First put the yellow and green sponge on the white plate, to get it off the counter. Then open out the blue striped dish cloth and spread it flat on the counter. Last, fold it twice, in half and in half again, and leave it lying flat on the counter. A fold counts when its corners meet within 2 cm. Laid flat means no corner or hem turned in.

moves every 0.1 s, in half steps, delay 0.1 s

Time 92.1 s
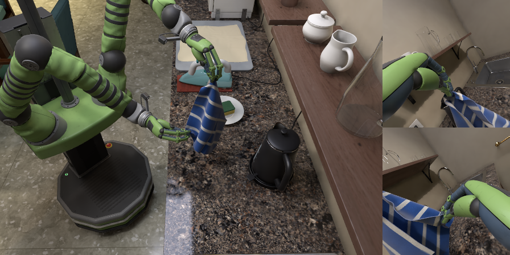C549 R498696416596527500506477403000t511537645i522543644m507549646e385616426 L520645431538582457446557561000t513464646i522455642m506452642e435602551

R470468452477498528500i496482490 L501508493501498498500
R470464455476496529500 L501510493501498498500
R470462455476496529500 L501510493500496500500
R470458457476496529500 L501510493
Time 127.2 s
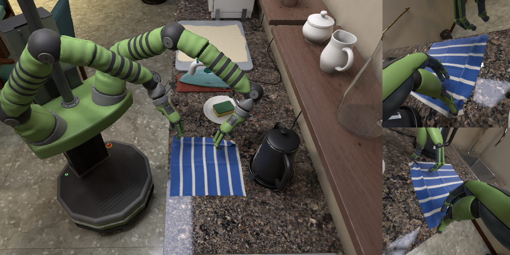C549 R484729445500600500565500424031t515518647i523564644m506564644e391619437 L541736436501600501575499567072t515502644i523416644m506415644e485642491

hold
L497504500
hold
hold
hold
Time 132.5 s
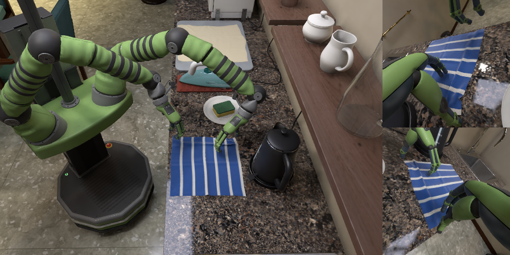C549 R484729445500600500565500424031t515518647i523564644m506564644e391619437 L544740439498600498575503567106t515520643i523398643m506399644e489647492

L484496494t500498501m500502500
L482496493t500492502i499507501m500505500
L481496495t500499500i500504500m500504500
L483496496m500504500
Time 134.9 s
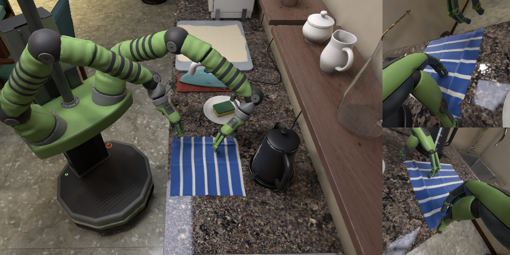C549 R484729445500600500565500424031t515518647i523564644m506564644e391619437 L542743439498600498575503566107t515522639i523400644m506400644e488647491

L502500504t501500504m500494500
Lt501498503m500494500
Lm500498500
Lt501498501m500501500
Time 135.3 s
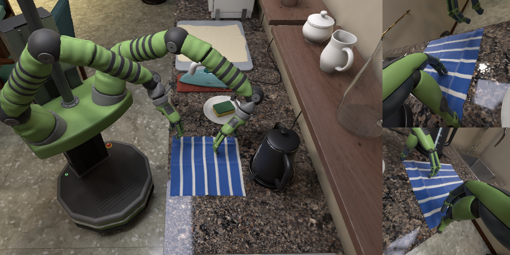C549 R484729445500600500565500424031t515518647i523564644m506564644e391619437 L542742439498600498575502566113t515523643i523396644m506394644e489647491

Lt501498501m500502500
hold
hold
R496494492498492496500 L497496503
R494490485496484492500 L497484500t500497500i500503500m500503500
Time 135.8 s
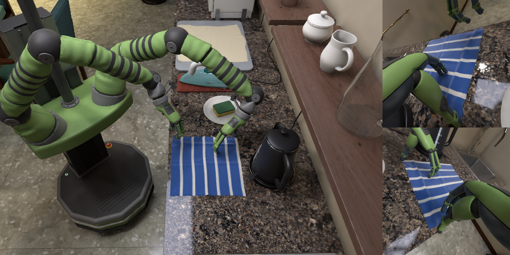C549 R484729445500600500565500424031t515518647i523564644m506564644e391619437 L543742439499600498575502566111t515522643i523396644m506396643e488647491

R492486475495478491500 L496464499500494500500t500498501i500502500m500501500
R492484472495476488500 L494442495501486498500t500491502i500507500m500504500
R491484470495474488500e469478490 L491436495503480497500t500499499i500502500
R491484467493472486500 L488442493503476497500t500498499i500505500m500505500
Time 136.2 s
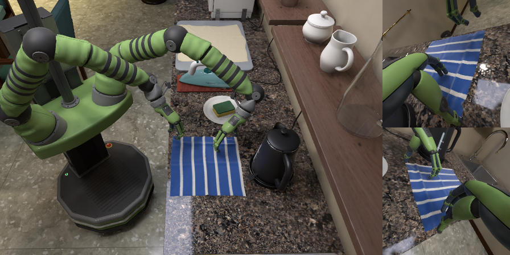C549 R484728442504600498572495431031t515518647i523564644m506564644e388616436 L542738439499600499573502568105t515519644i523400644m506398643e487644492

R491484464493470486500 L484456494501474498500t500501498m500505500e476458519
R492484462491468485500 L479466493501470498500t500498502i500505500m500505500
R492486460493466484500 L473474498500468500500t500496500m500505500
R493488458493466484500 L465478502500466500500t500494499i500505500m500505500
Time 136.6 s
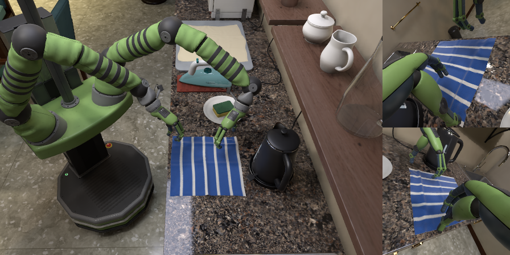C549 R483725436512599495581487443031t515518647i523564644m506564644e382613434 L541731438500600500563500578097t515516643i523405644m506404643e483637494

R490488455493464484500 L457480508500466500500t500494498m500504500
R490490453493464484500 L450482513500464500500t500498499i500505500m500505500
R491492451493462484500 L443482515500464500500t500497498
R492494450493462484500 L436484517500462500500t500495499i500505500m500505500
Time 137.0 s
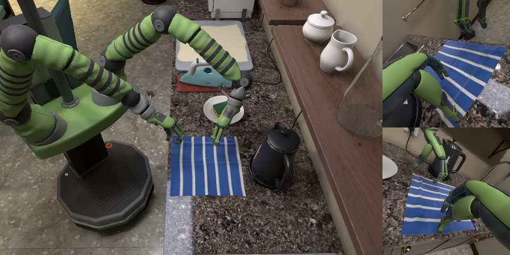C549 R483723429522597494589478461031t515518647i523564644m506564644e377611428 L535728439500600500547500588088t515513644i523410644m506409644e477628499

R495494449491460482500 L431486518500460500500t500496500m500504500
R496494448491460482500 L429488520500460500500t500496501i500505500m500505500
R498494446493458486500 L428490521500460500500t500496501i500504500m500504500
R499494445495458491500t500501500 L428492521500460500500t500495501i500505500m500505500
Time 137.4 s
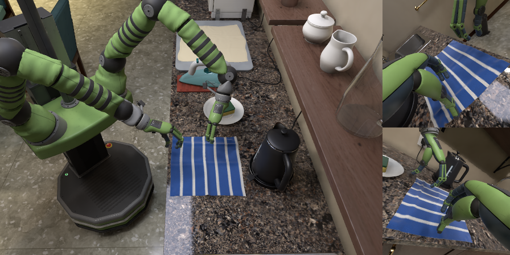C549 R483723421532595495593468481031t515518647i523564644m506564644e373613412 L525726442500600500527500596077t515507643i523415644m506415644e468618505

R501498442496458499500 L431494521500458500500i500504500m500504500
R506500440496456505500 L435494516500458500500t500494501i500505500m500505500
R508504437497456510500 L440496510500458500500t500495501i500504500m500504500
R509506435497456513500t500501500i500499500 L445498507502458501500t500495501i500505500m500505500
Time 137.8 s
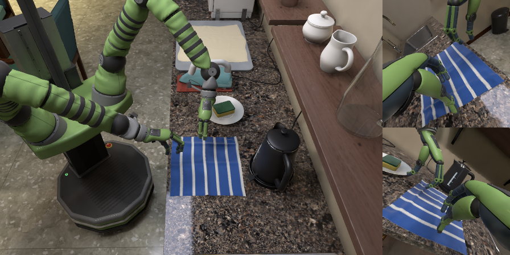C549 R483722413534594500594466504030t515519647i523564644m506564644e368618395 L515725445500600500505500600066t515502645i523421644m506421644e459610513

R509508432497458513500m500499500 L448500506503458500500t500495501
R511508434498458512500 L448502506504458501500t500495500i500505500m500505500
R512510435498460512500 L451504506503460500500t500496500
R511510439498460512500m500499500 L452506505502460501500t500495500i500505500m500505500
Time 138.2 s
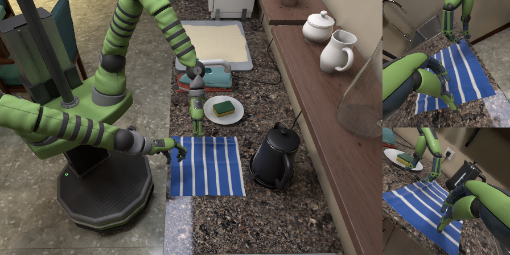C549 R485724403527596505593473527029t515519647i523563644m506563644e366629380 L507725446500600501482499598054t515495646i523426644m506426644e452606518

R510510444497460510500 L455508504502462501500t499495500i500503500
R508510450497462510500 L456508503502462501500t499494501i500504499m500502500
R505510453495464512500 L457510501503464500500t500486502i499509498m500505499
R504510457494468513500 L457512501503466500500t500496500i500504500m500504500
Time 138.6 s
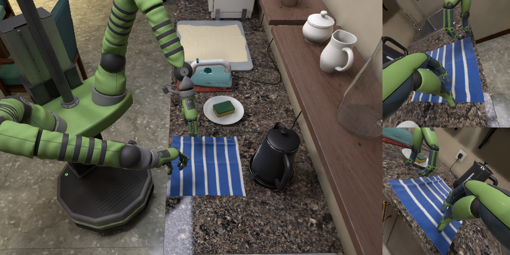C549 R486726394519598509586479547028t515519647i523563644m506562644e367642369 L499727447499600502461498592042t515488646i523431644m506431644e447603521

R503510461490472515500 L462512502503466500500t500497500i500501500m500501500
R504510467488476518500 L463510504502468501500t500492500i500504499m500503499
R504510473485480519500 L465510502502470501500t500500499i500499500m501500500
R503512477483482520500 L467512502502470501500t500496500i500503500m500502500
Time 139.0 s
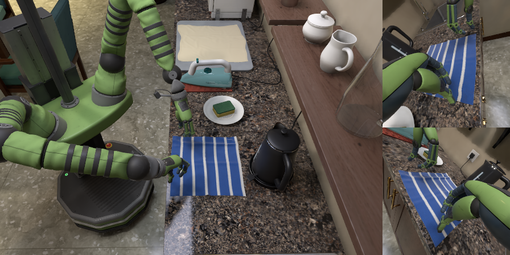C549 R487728387510599507578488561028t515519647i523563644m506562644e372649368 L493729447498600503444497583030t515480647i523436643m506434643e442602518

R502514478485482519500 L469512500503472500500t500503499i500499501m500500501
R502512481484484516500 L473512501503474500500t500497500
R500508487488488511500 L480508499t500492500i500503499m500502499
Lt500501500i500499500m500501500
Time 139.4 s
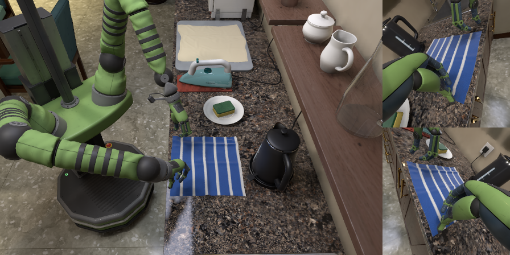C549 R487730383499600499572501569028t515519647i523563644m506562644e380651372 L489731447497600503432496573027t515479647i523438643m506435644e437601514

R500500500497498503500 Lt500504500i500500501m500502500
hold
hold
L499498502
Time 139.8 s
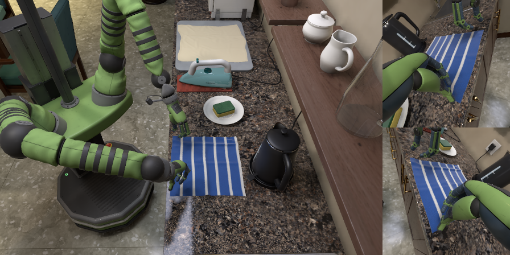C549 R487731382496600496570505571028t515519647i523563644m506562644e382652373 L487731447497600503429495571027t515479647i523438644m506437643e436600512

hold
hold
R499498504 L499498504
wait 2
R499498502
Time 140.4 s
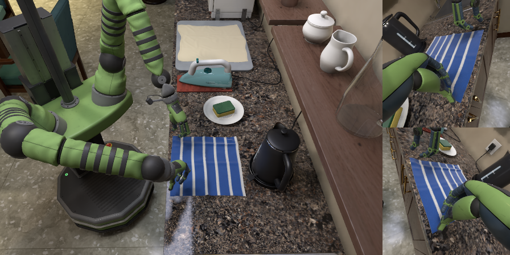C549 R487731382496600496570505571028t515519647i523563644m506562644e382652373 L487731447497600503429495571027t515480647i523438644m506438643e436600513

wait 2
R499506502 L500506500
R499514502 L501514498
R500524500 L503522497e531510487
R498528499 L504526495e536512485
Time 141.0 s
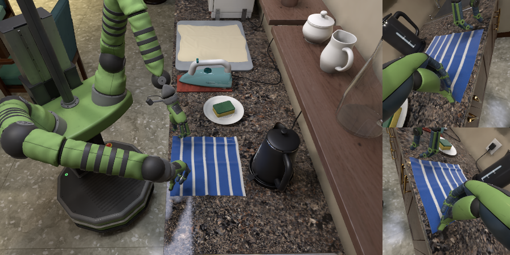C549 R487732382496600496570505571028t515519647i523563644m506562644e382652373 L488733447497600504429495571027t515480647i523438644m506438643e438601513

R498530499 L502528494e538514485
R500528497 L502530494e542518490
R501526498 L501526496e539518493
R501524498 L501522496e532516493
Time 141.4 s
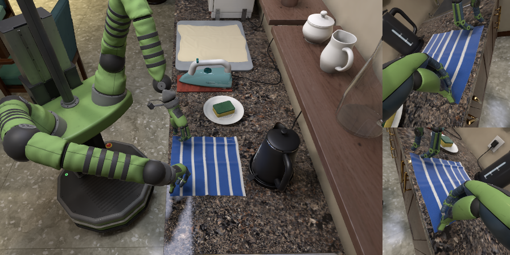C549 R488737382496600496570505571028t515519647i523563644m506562644e383654372 L488738446497600504429495571027t515480647i523438644m506438643e443603511

R500520500 L498516496e525512492
R499514502 L498512499e519508492
R499508502 L499510502e515508494
R499506502 L499508502e512506495
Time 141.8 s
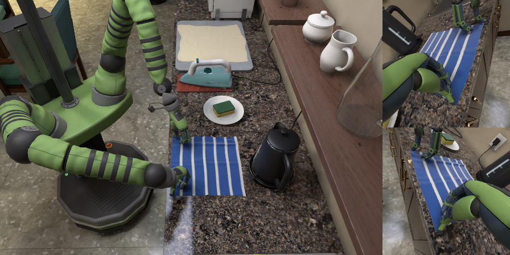C549 R488741382496600496570505571028t515519647i523563644m506562644e384656372 L489741445497600504429495571027t515480647i523438644m506438643e447605510

R499506502 L499508502e511506496
R499506502 L497506500e509506495
Le508504496
hold
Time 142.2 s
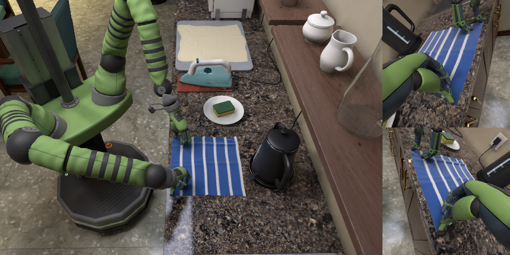C549 R488742382496600496570505571028t515519647i523563644m506562644e384657372 L489742445497600503429495571028t515480647i523438644m506438643e449605510

hold
Ri500499500 Li501500500
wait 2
R497504503t500501500 L499504502502500501500
R497506503 L499506502
L499506502503500503500
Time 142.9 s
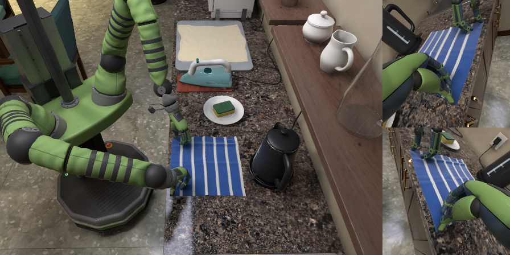C549 R488742382496600496570505571028t515519647i523562644m506562644e384657372 L489742445497600504429495571027t515480647i524438644m506438643e449606510

Rt500502500i500499500m500498500 Lt500498500i500501500m500502500
Rt500504500i499497499 Lt500495500i499502499m500501500
R500506503t501509500i499495498m500498499 L499506502t501490500i499506498m500502499
Rt501515500i499492497m500496498 L500504500t501484501i499508498m500503499
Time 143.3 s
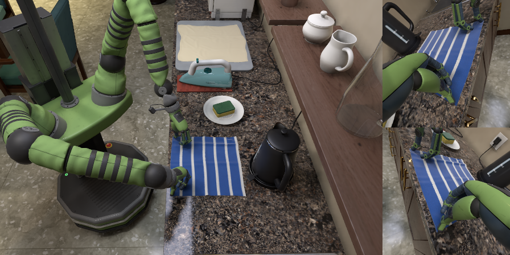C549 R488742382496600496570505571026t514520647i523560644m506561644e384657372 L489742445496600505430494571026t514480647i523440643m506439643e449605508

R502506507500500500500t501516500i499492498m500496498 Lt501484500i499507498m500504499
Rt501514500i499493499m500495499 L503504497500498500500t501485500i499505499m500504499
R502506507499500502500t501508500i500496500m500496500 Lt501490500i500502500m500503500
Rt501504500i501498501m500497501 L503506497t501491500i500503500m500503500
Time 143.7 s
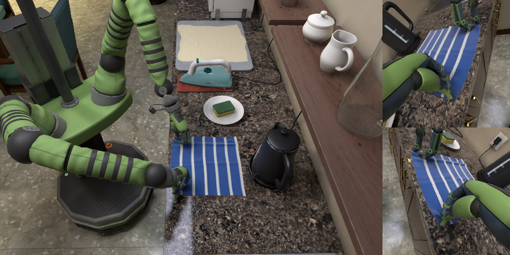C549 R488742382496600496570506571007t515532646i522551641m506556642e385657372 L489742445495600505430493571010t514471647i522448641m506443642e448605507

R501508506m500498501 L503506497500500500500t501503500i501496503m500499502
R502508507t501500500i500501501 L503506497t501500500m500498501
Rt500498500i500502502 L503506497t501494500i500498501m500500501
R502508507t500497500i501503502m500500501 L501506498502500501500t501486500i499505498m500503499
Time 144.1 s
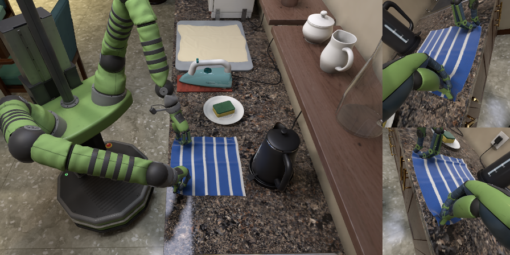C549 R489742383496600495570506571004t515532646i522549642m506553643e386657373 L490742444495600505429493570012t514472646i523446643m506443643e448606506

R501508506t500499500i501501501m500499501 L503506500t502483499i499506497m500504498
R501508506499500502500t500504500m500501500 L504506498t502483499
R502508504t501509500i499497499m500499499 L503506497t502486499i500504499m500503499
R503508505t501514499i499494497m500497498 L503506497t501488499i500504500m500503500
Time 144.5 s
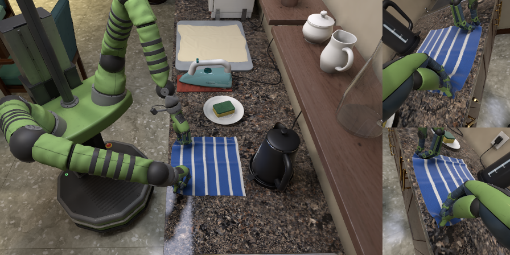C549 R489742383496600495570507571008t515529646i523551644m506552644e386657373 L490742444494600506429492570000t514464646i522451641m506447642e447606505

R505508507t501517499i498493497 L503506497t502488499i500505499m500503500
Rt501515499i499494498m500496499 L503506497502500501500t502488499i499505499m500503500
R502506507t501514499i499494498m500496499 Lt502487498i499506498m500503500
L501504498
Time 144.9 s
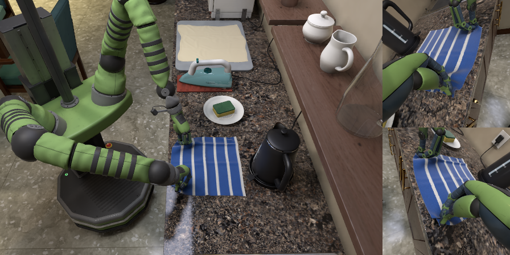C549 R490742384495600494570508571000t514535646i522549642m506551642e387657374 L490742443494600506429492570000t514462646i522452642m506450642e447606504

Rt502514498i499493497 Lt502487498i499506498m500503499
Lt502486498i499506498m500504499
Li499507498
Rt502515499i498493498m500496499 Lm500504499
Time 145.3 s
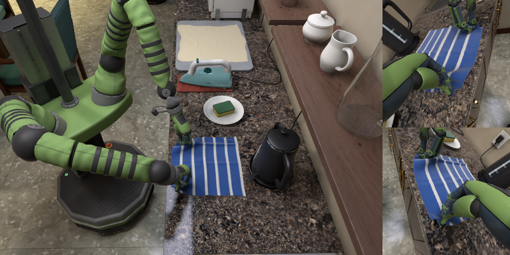C549 R490742384495600494570508571000t514535646i523548643m506550642e387657374 L491742443493600506429491570000t514460645i522454642m506451642e447606503

Lt502486498m500504499
R499500502 L500496503498500499500i498507497m500505499
R497492500i499493497 L500490503t502485498
R497484500501500498500 L500482503497500497500
R499478502 L497478503
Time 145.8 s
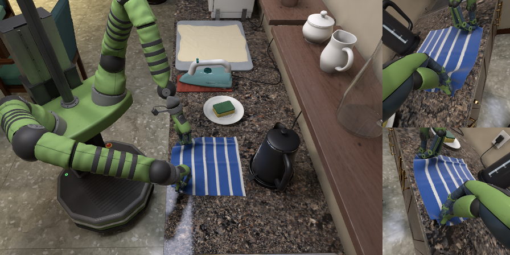C549 R490742384495600494570508571000t514535646i523547643m506550643e387657374 L491742443494600506429491570000t514460645i523455642m506452643e447606504

R499474502 L497474503498500496500
R497474503501500498500 L497474503498500496500
R497476500 L497474503
R497476500503500497500 L496476502497500497500
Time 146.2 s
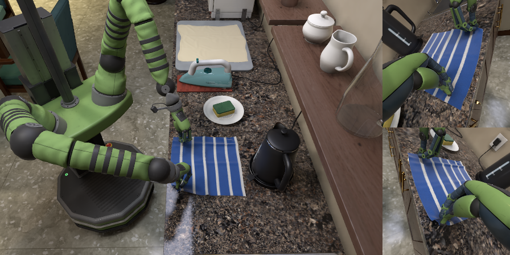C549 R490738384496600495570506571000t514536646i523547643m506550643e387655374 L491738443496600505429493570000t514460645i523455642m506452643e444604506

R497482500 L497482500t502486498
R497488500501500498500
hold
hold
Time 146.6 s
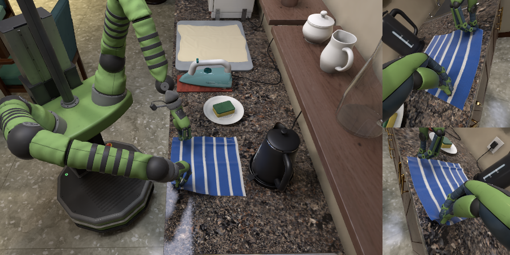C549 R490736384497600496570505571000t514536646i523547643m506550643e385654374 L491735443496600504429495570000t514460645i523455642m506452643e442603508

hold
L495502503
L492506504498500499500t502491499i499505498m499503498
L489512504t501503501i500497500m500498500
L488514505497500497500t501505501i500497501m500500501
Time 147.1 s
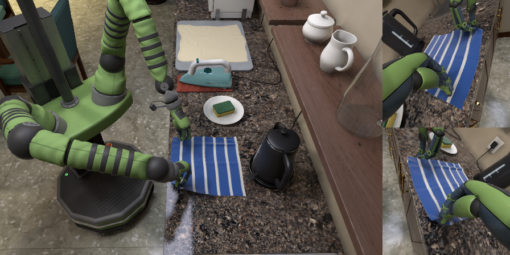C549 R490735384497600496570505571000t514536646i523547643m506550643e385654374 L490736443496600503429495570000t514460645i523454643m506452643e442603508

L486516504t501511501i501492501m500494501
L485514506498500496500t500506500i500497501m500498500
L486512504497500497500t500509501i500493501m500494500
L489510504497500497500t500511500i500490500m500490500
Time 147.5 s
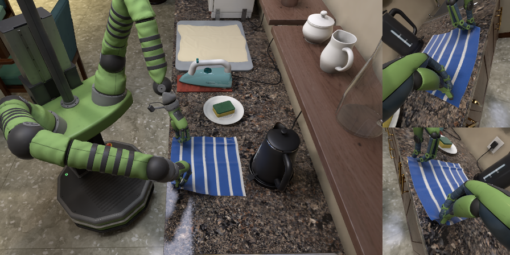C549 R490735384497600496570505571000t514536646i523547643m506550643e385654374 L489739444498600502429497570006t515469646i523448644m506448644e447604510

L493508502
Lt500506500
L497504500
L499506502
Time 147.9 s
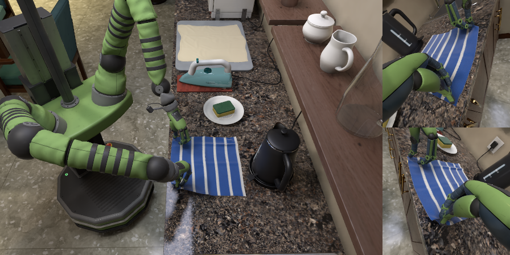C549 R490735384497600496570505571000t514536646i523547643m506550643e385654374 L488740444499600501429498570026t515479647i523438644m506438644e449605511

L499508502
L497510500
L497508500
L497508500
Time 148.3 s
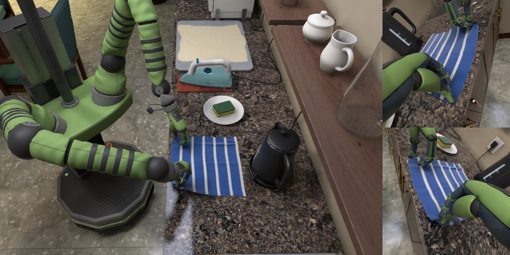C549 R490735384497600496570505571000t514536646i523547643m506550643e385654374 L488741444499600501429498570027t515480647i523438644m506438644e450606511

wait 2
L497506500t501496500i500502499m500502499
L500506500t501498500i500502500m500502500
Lt501497500i500501500m500501500
L501506498t501492500i499503499m500502499
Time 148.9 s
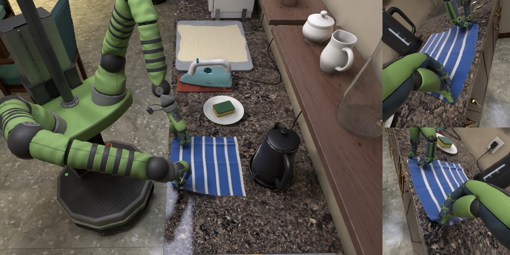C549 R490735384497600496570505571000t514536646i523547643m506550643e385654374 L488742444498600501429498570025t514480646i523440643m506440643e451606510

L501506498t501499500i500499500m501500500
L503506497t501495501i500502500m500501500
L503506497500500500500t501500500i500500501m500501501
Lt501500500i500503500m500504500
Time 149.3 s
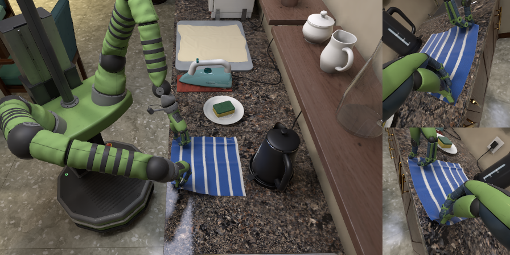C549 R490736384497600496570505571000t514536646i523547643m506550643e386654374 L488742443498600501429498571025t514480647i523441643m506440643e451606510

L503506500i500499500m499500500
L503506500t501493500i500502499m500501499
Lt501500500i500501500m500502500
L500506500t501497500i500501500m500501500
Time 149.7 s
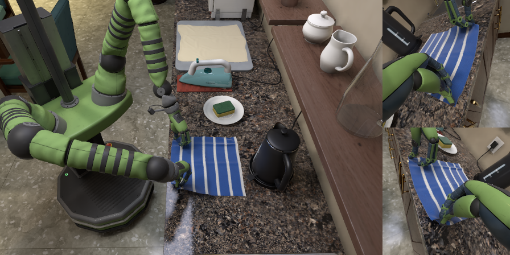C549 R490736384497600496570505571000t514536646i523547643m506550643e386654374 L489742443497600502429497571024t514481646i523442643m506442643e450606509

Lt501491500i499503499m500502499
Lt501484501i499507498m500503499
Lt501483501i499507498m500504499
Lt501485500i499506498m500504499
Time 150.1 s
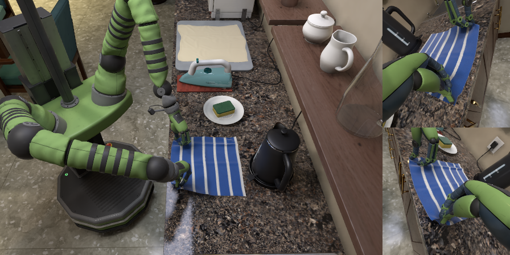C549 R490735384497600496570505571000t514536646i523547643m506550643e386654374 L489742443497600502429497571016t514477647i522447642m506445642e450606509

Lt502486500i500504499m500503499
Lt502488500m500503500
Lt501491500i500502501m500503501
Lt501494500
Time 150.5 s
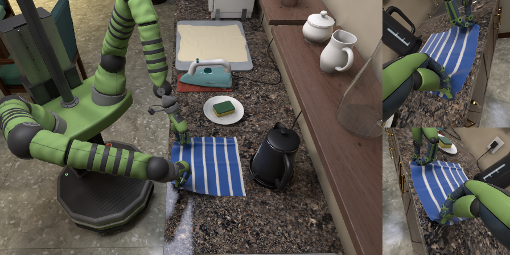C549 R490735384497600496570505571000t514536646i523547643m506550643e386654374 L489742443498600502429497571003t514469647i522452640m506450642e451606509

Lt501497500i500500502
Lt501498500i501499501m500501500
Lt501498500i501499501
Lt501500500i501497501m500498501
L499506502t501501500i500495501m500496501
L500506500t501508500i500489501m500489501
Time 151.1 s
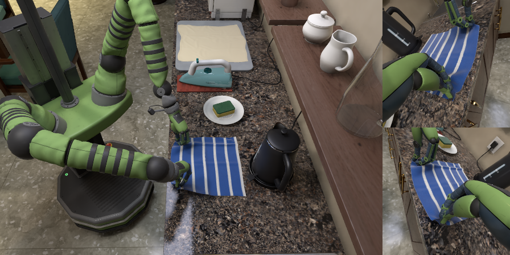C549 R490736384497600496570505571000t514536646i523547643m506550643e385654374 L489742442498600501429498571003t514470646i523451643m506451643e451606509

Lt501503500i500496500m500496500
L499504502t501509500i500493500m500493500
L496504502500500497500t501512500i500494500m500494500
Lt501514500
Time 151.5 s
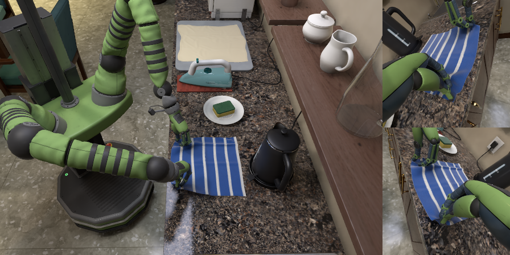C549 R490735384497600496570505571000t514536646i523547643m506550643e385654374 L489742442498600501429498571014t514472646i523444643m506444643e451606509

Lt501512500
L497506503503500503500t500509500
L497506503503500505500
Lt500503500
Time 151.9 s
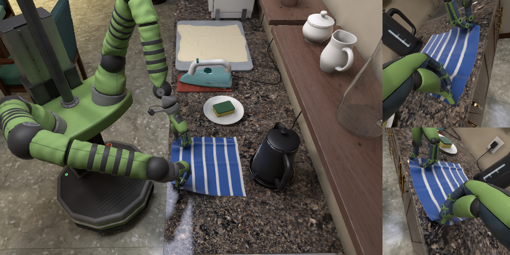C549 R490735384497600496570505571000t514536646i523547643m506550643e385654374 L490742442499600502429498571032t515485647i523438644m506437644e451606509

L499506502503500503500t500494500i500503499m500502499
Lt501487501i500506498m500503499
L500504500t501482501i499508498m500504499
L501506498500500500500m500503499
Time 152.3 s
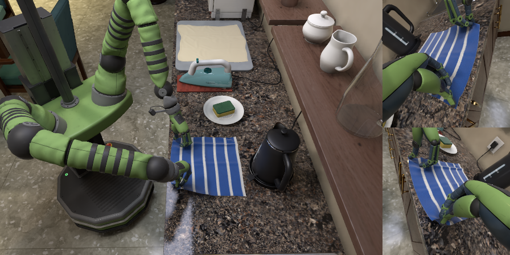C549 R490735384497600496570505571000t514536646i523547643m506550643e385654374 L489742442496600504429495570030t515485646i523440643m506439643e449606507

L504506498t501484501i499505499m500504499
L504506498500500500500t501486500i500504499m500504499
Lt501486500
L503506497t501487500i500503500m500503500
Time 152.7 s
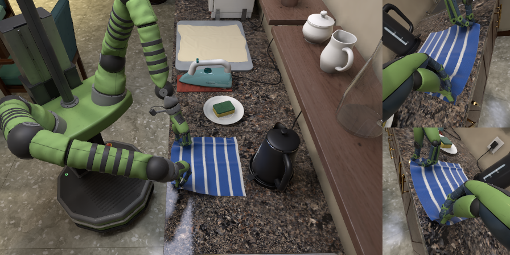C549 R490735384497600496570505571000t514536646i523547643m506550643e386654374 L490742442496600504429494570015t514476647i522448641m506444642e449606506

L503506497500500500500t501488500i500503500m500504500
Lt501490500i500503500
L501506498m500503501
L501506498500500500500t501494500i500501501
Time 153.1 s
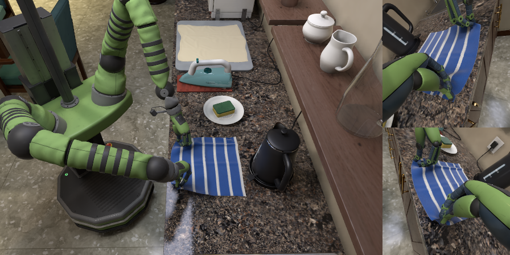C549 R490736384497600496570505571000t514536646i523547643m506550643e386654374 L490742441495600504429493570005t514470647i522451641m506448642e449606505

L501506498t501496500i500499502
Lt501497500
Lt501498500i501499501
L499506502501500498500t501498500i501499501m500500501
